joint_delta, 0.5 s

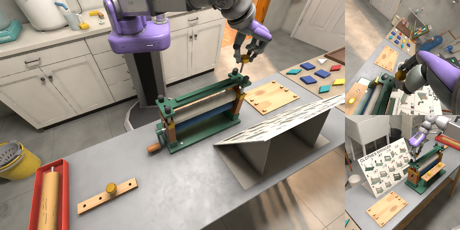R joints -35 102 162 34 -87 -67, 521 471 302, 0 0 -100, -25 97 0, 24, tips 14 26 122, 24 65 123, 5 65 123, -8 28 65, -17 31 56. Torso joints 654. Base. Camera 991 240 586, -65 -4 -76, 2 100 -7

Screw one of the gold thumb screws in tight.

R500486497502513492485t503527490i498485496m500486494r500500499l500500501
